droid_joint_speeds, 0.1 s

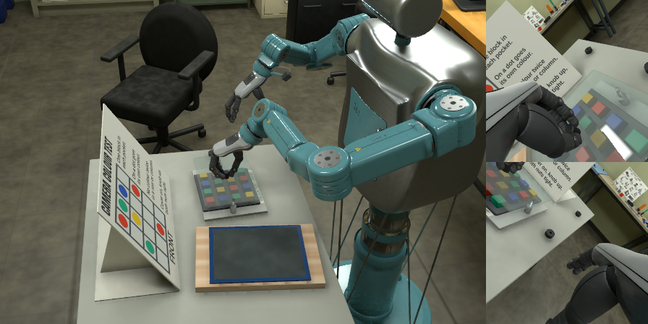R joints -3 51 11 144 44 -93 34, 353 -323 77, -11 0 -99, 99 0 -11, 96, tips 15 -12 123, 21 106 124, 4 106 125. L joints 83 8 -90 95 39 -80 79, 502 -64 70, 1 -2 -100, -98 21 -1, 8, tips 16 -35 124, 24 -58 125, 6 -57 125. Torso joints 300. Base. Camera 837 1112 1024, -25 -76 -60, -95 30 2

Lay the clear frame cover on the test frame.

[-0.01, 0.00, 0.01, 0.00, 0.00, 0.01, -0.01, 0.00, 0.000, 0.000, 0.000, 0.000, 0.000, 0.000, 0.000, 0.000, 0.000, -0.03, 0.01, -0.02, -0.02, -0.03, 0.03, -0.01, 1.00, 0.000, 0.000, 0.000, 0.000, 0.000, 0.000, 0.000, 0.000, 0.000, 0.000, 0.000, 0.000, 0.00]
